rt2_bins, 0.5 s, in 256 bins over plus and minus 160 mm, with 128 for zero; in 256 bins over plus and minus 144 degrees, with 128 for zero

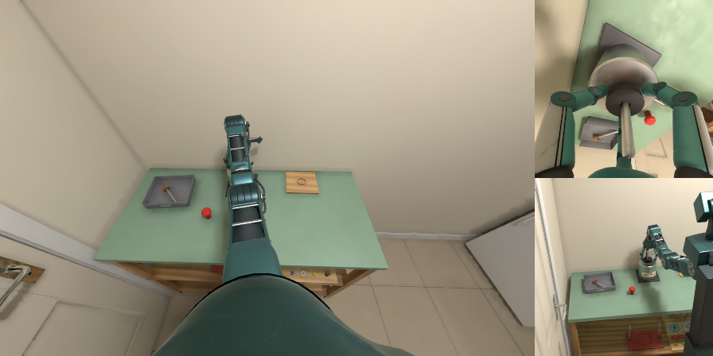R 690 68 144, -9 12 -99, -98 16 11, 56, tips 0 -35 153, 33 19 153, -30 18 153. Base. Camera 109 -7 714, 66 -6 -75, -9 -100 0

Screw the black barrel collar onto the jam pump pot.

0 127 128 128 128 128 107 194 128 150 118 100 112 113 154 113 112 128 128 128
